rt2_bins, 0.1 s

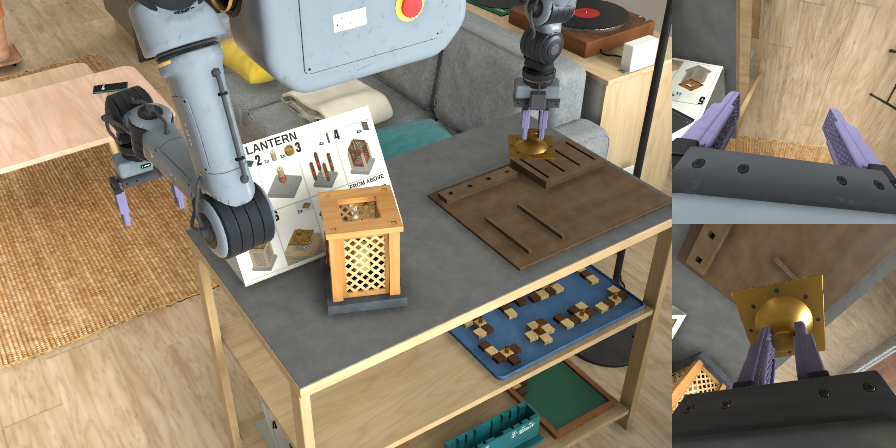R 175 -555 1077, 0 0 -100, -60 -80 0, 25. L 275 280 1132, 0 0 -100, 0 100 0, 94. Base. Camera -991 533 1966, 72 -36 -59, -48 -87 -5

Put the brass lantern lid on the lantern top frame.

0 128 143 131 127 128 131 255 128 128 128 128 128 128 0 128 128 128
